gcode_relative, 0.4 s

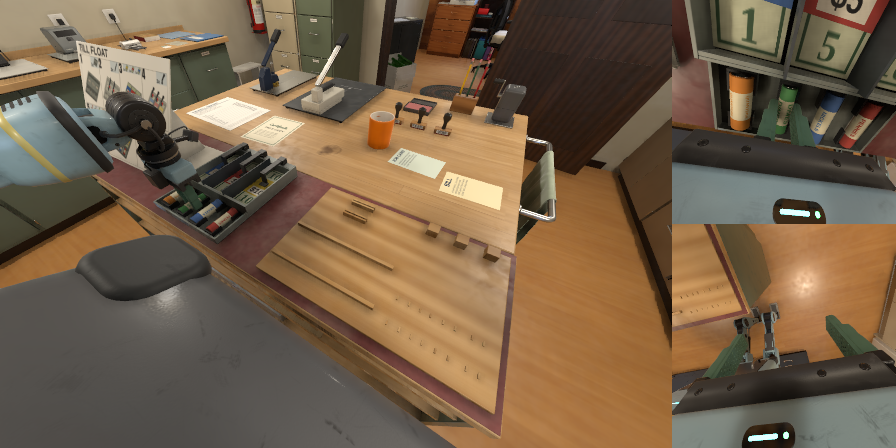R 322 -288 257, 0 0 -100, 0 -100 0, 110. L 351 560 19, 0 0 -100, 1 -100 0, 18. Base. Head 32 49. Camera 190 41 402, 56 35 -75, 52 -85 0

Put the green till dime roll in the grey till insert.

T2 G91 G1 X0.0 Y0.0 Z-1.5 A0.0 B-0.2 C0.0 S32.9
